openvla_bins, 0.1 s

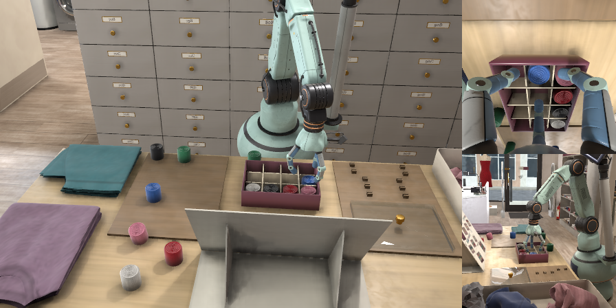R 242 52 1324, 1 85 52, -58 43 -69, 73, tips 0 -45 147, 38 22 147, -38 22 146. Base. Camera 822, -1 -85 -52

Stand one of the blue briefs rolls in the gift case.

129 127 129 128 129 129 132 128 128 128 128 128 128 128 128 128 128 128 128
